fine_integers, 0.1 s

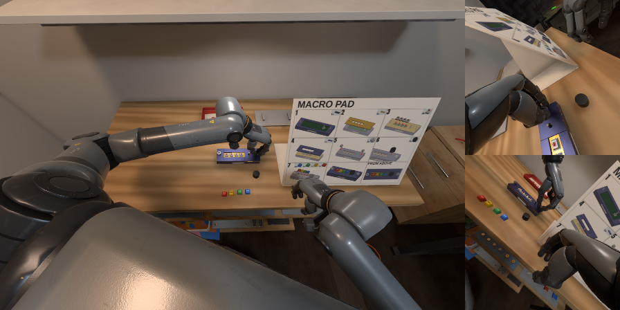R 370 -101 53, -5 -3 -100, 85 52 -5, 31, tips 17 23 123, 26 71 125, 6 71 125, -13 40 67. L 510 83 43, 0 0 -100, -49 87 0, 3, tips 17 -36 123, 24 -57 124, 6 -55 124, -14 -43 56. Head 22 56. Camera 116 26 596, 52 21 -83, 37 -93 0
36978,-10063,5318,-15300,-27126,744,3128,1674,2281,12344,2568,7063,12460,560,7056,12452,-1312,4049,6690,50956,8345,4273,-7967,30352,57,342,1719,-3593,12321,2437,-5668,12433,560,-5500,12447,-1356,-4280,5607,3824,9779

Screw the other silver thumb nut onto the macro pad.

36973,-10064,5329,-15295,-27127,747,3118,1684,2337,12386,2573,7018,12457,560,7017,12469,-1315,3970,6639,50968,8337,4260,-4749,31016,52,0,1761,-4213,12134,2438,-5183,12243,560,-5223,12311,-1341,-4239,5641,3820,9779
